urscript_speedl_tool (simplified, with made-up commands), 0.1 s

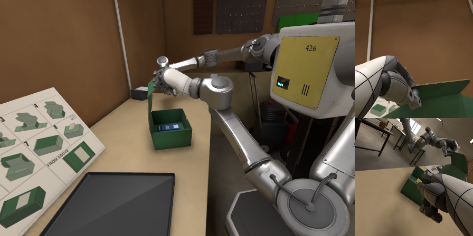R -52 322 947, 5 97 -24, 17 -24 -96, 0, tips 30 105 101, 29 155 105, 5 37 83, -10 34 77. L -78 160 614, -64 47 61, 65 75 12, 0, tips 19 -46 122, 20 -59 123, 7 -49 67, -11 -46 60. Camera 1263, -2 43 90, 100 4 0

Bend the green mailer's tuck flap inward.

right: speedl(in_tool([0.000, 0.000, 0.000, 0.00, 0.00, 0.00]), a=5)
right: rq_move(254)
right: set_thumb([0.000, 0.000, 0.000])
right: set_index([0.000, 0.000, 0.000])
right: set_middle([0.000, 0.000, 0.000])
right: set_ring([0.000, 0.000, 0.000])
left: speedl(in_tool([-0.001, -0.020, 0.004, -0.21, -0.02, -0.18]), a=5)
left: rq_move(255)
left: set_thumb([0.000, 0.000, 0.000])
left: set_index([0.000, 0.000, 0.000])
left: set_middle([0.000, 0.000, 0.000])
left: set_ring([0.000, 0.000, 0.000])
